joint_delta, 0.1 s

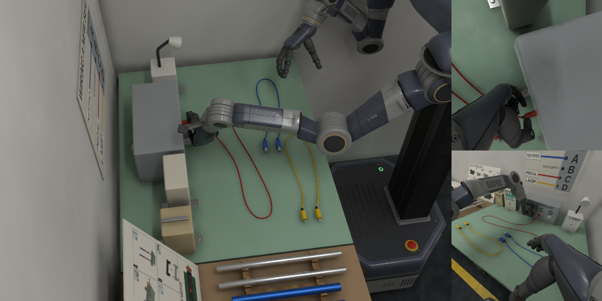R joints 96 17 -89 138 49 -94 21, 335 -115 139, -9 49 -86, 98 19 0, 96, tips 15 -12 123, 21 106 124, 4 106 125, -13 107 122, -28 104 102. L joints -4 57 -14 40 37 -73 122, 701 -7 70, 39 -86 -33, 5 -34 94, 12, tips 15 -28 106, 18 -66 108, 6 -44 65, -10 -42 58, -21 -41 52. Torso joints 530. Base. Camera 718 1126 1306, -7 -63 -77, -99 14 -2

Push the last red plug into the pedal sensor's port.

R496501504500501499502500t500500500 L539459478645504414548503t502502500i499498500m500500507r500501505l500501503 B500500500
